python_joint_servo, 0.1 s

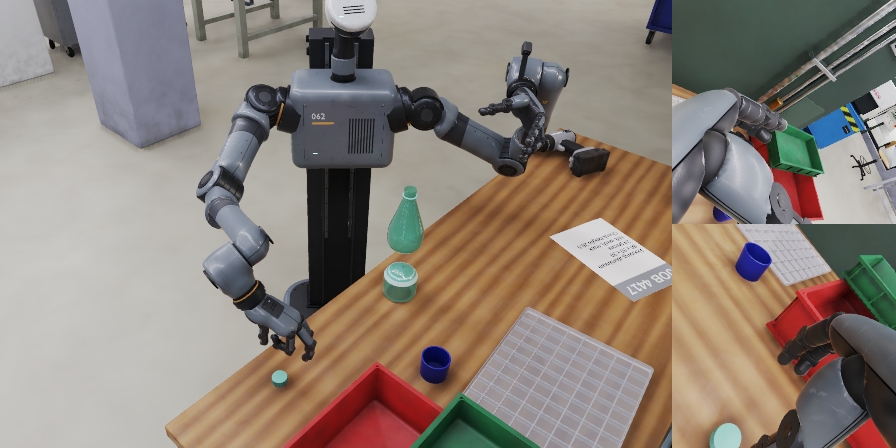R joints 62 31 -28 60 77 -81 -45, 716 -142 124, 1 -1 -100, 35 94 0, 77, tips 17 0 124, 28 92 125, 6 95 125, -13 40 67. L joints 7 58 51 123 -97 79 -82, 452 317 477, 60 -79 -12, -75 -61 26, 96, tips 17 13 122, 29 -106 123, 6 -107 125, -18 -107 121. Torso joints 605. Camera 1472 -78 1009, -79 4 -61, 4 100 1
right.servo_j([1.081, 0.541, -0.483, 1.039, 1.342, -1.414, -0.783])
right.gripper.move(0.077)
right.move_thumb(0.017, 0.000, 0.124)
right.move_index(0.028, 0.092, 0.125)
right.move_middle(0.006, 0.095, 0.125)
right.move_ring(-0.013, 0.040, 0.067)
left.servo_j([0.123, 1.010, 0.898, 2.143, -1.697, 1.376, -1.427])
left.gripper.move(0.096)
left.move_thumb(0.017, 0.013, 0.122)
left.move_index(0.029, -0.106, 0.123)
left.move_middle(0.006, -0.107, 0.125)
left.move_ring(-0.018, -0.107, 0.121)
torso.move(0.605)

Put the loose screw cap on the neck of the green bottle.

right.servo_j([1.048, 0.535, -0.487, 1.030, 1.335, -1.385, -0.814])
right.gripper.move(0.061)
right.move_thumb(0.017, 0.008, 0.123)
right.move_index(0.027, 0.087, 0.125)
right.move_middle(0.006, 0.085, 0.125)
left.servo_j([0.061, 0.908, 0.867, 2.168, -1.645, 1.353, -1.659])
